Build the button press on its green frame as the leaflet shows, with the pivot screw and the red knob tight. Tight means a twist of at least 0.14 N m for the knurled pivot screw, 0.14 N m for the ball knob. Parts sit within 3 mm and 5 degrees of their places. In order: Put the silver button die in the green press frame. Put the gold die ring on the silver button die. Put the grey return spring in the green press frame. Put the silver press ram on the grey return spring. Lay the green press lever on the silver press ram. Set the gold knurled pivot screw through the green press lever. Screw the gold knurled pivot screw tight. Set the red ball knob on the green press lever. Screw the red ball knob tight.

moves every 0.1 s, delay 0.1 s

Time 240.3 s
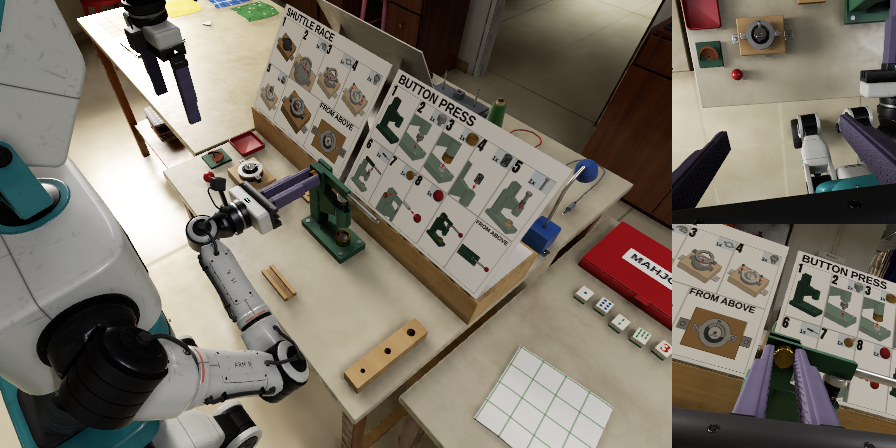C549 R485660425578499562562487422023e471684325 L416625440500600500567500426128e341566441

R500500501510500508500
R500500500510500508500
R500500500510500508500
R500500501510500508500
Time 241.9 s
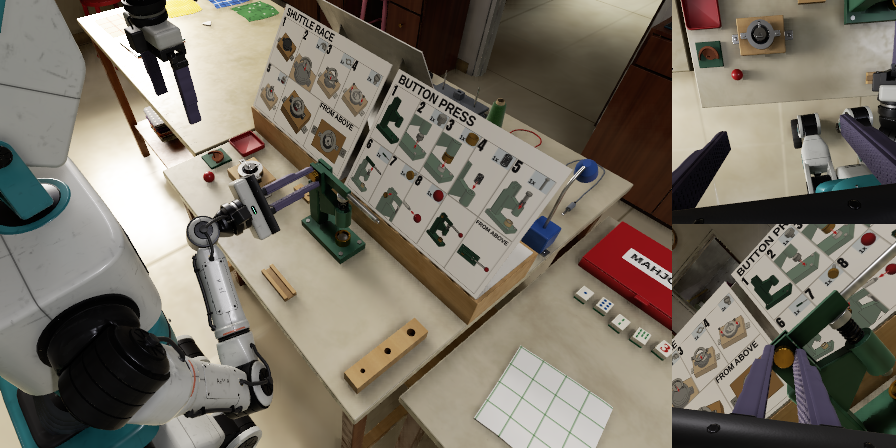C549 R485660425579499562537581454023e456693321 L416625440500600500567500426128e341566441

R500500500510500507500
R500500501510500508500
R500500501510500508500
R501500500510500508500
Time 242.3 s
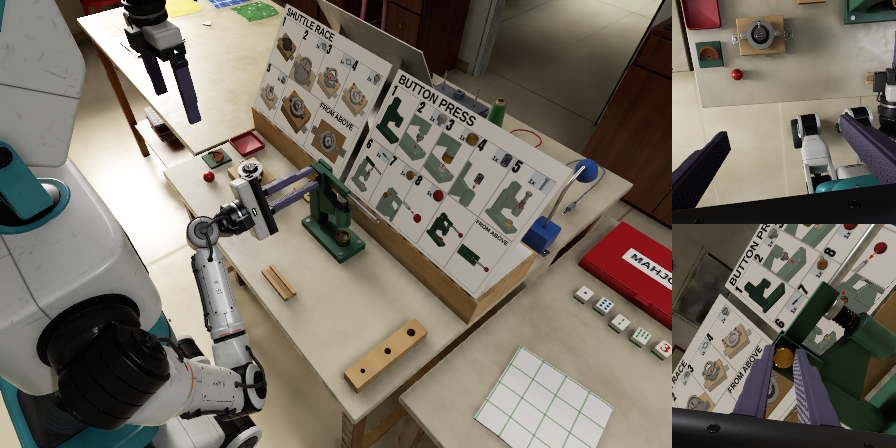C549 R485661426579499562527591467023e453694320 L416625440500600500567500426128e341566441

R501500500510500508500
R501500500510500508500
R500500500510500507500
R500500500511500507500
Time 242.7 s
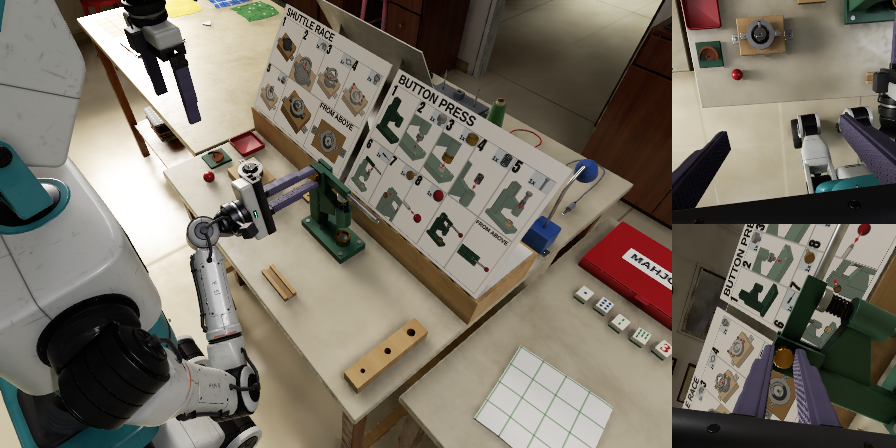C549 R485660425579499562516597481023e449695320 L416625440500600500567500426128e341566441

R500500501510500508500
R500500501510500508500
R500500500508500506500
hold
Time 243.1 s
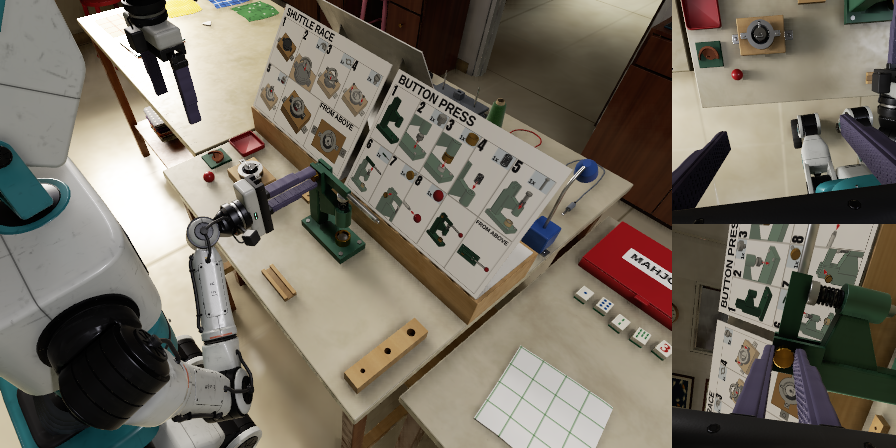C549 R485660426579499561505600496023e446696319 L416625440500600500567500426128e341566441

R500500500501500501500
hold
hold
R500500500500500500514
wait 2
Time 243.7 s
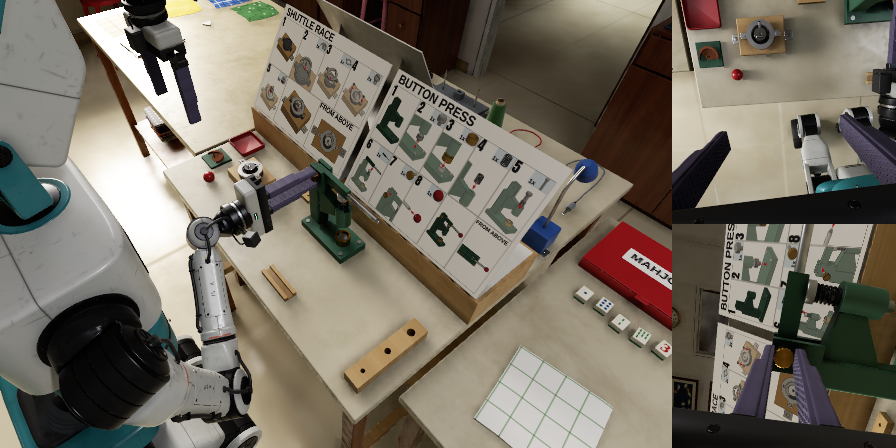C549 R485660426579499561503600498022e446696319 L416625440500600500567500426128e341566441

hold
hold
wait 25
Re508498501
Re523494503
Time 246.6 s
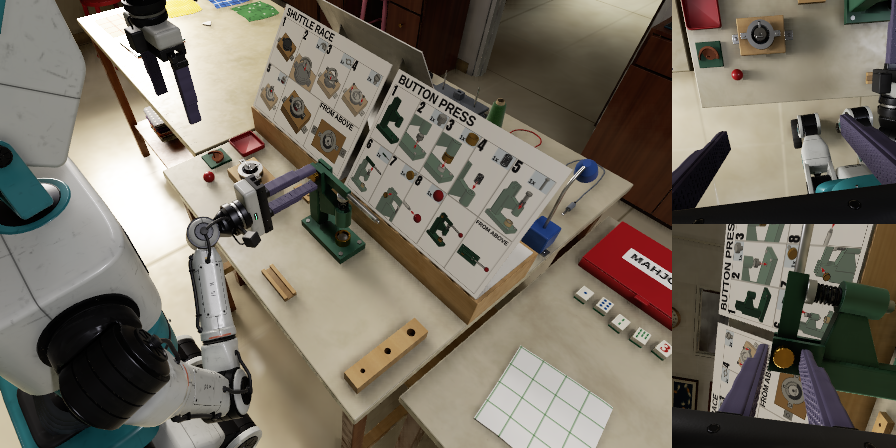C549 R485660426579499561503600498036e446696319 L416625440500600500567500426128e341566441

Re533490505
Re535487506
Re534485507
Re531484508
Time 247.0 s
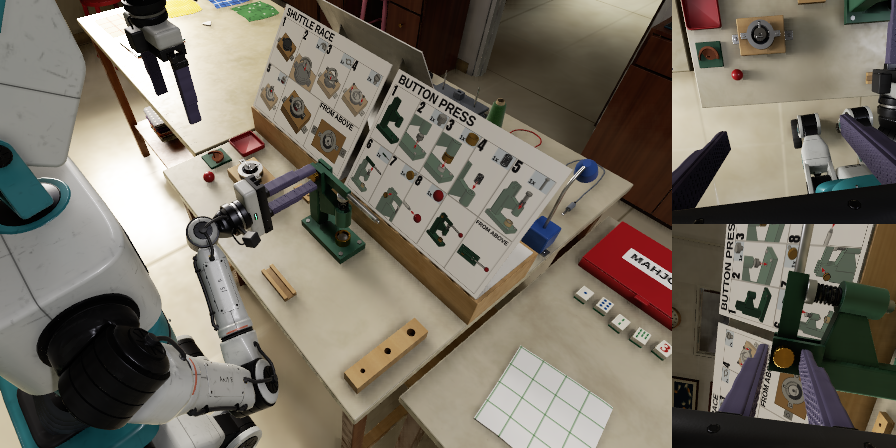C549 R485660426579498561503600498036e458692321 L416625440500600500567500426128e341566441

Re520489506
hold
hold
R500500500499500499500
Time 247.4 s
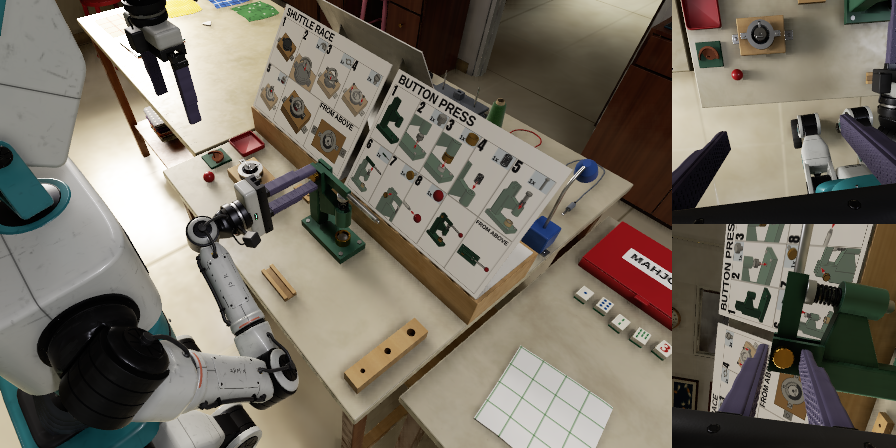C549 R485661426579499561503600498036e467688323 L416625440500600500567500426128e341566441

R500500500491500493500
R500500500481500486500
R499499501477500482500
R500500501476500481500
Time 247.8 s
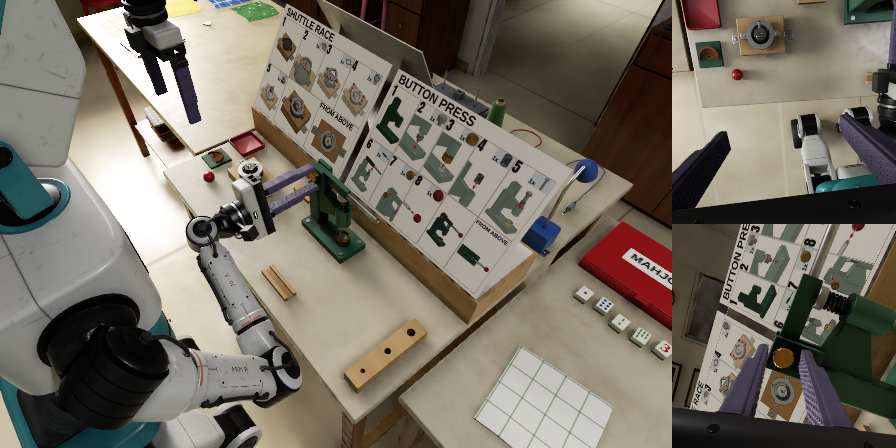C549 R485660426579499562518596480036e468687324 L416625440500600500567500426128e341566441

R500500500476500481500
R500500500476500482500
R500500500476500482500
R500500500476501482500
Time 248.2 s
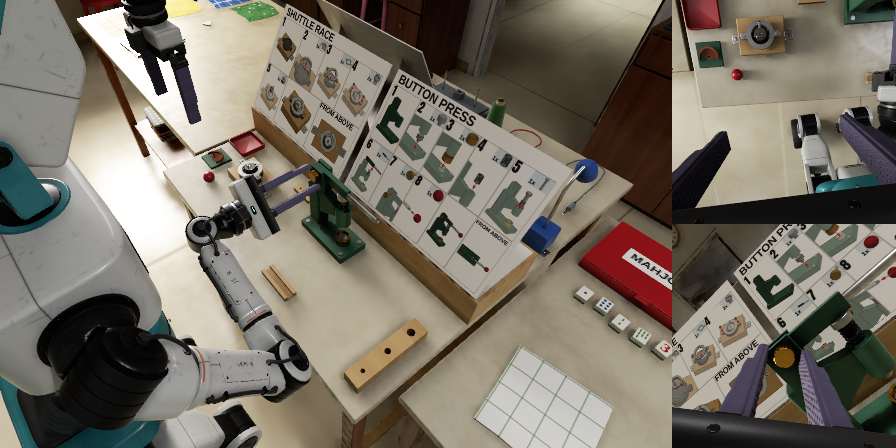C549 R485661426578499562543574448036e473683325 L416625440500600500567500426128e341566441

R500500500476501482500
R500500500476500482500
R500500500476500481500
R500500500476500481500
